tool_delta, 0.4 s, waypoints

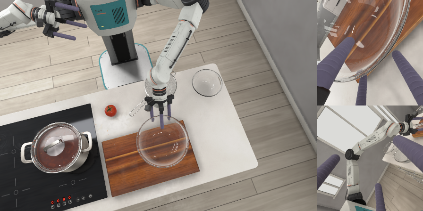R -341 727 622, 97 7 -22, -22 9 -97, 116. L 15 1023 278, 6 74 -67, -90 33 29, 85. Camera 2042, 0 94 33, 100 0 0

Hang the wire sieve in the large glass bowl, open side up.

R500499500500500500500 L512500436500497506500
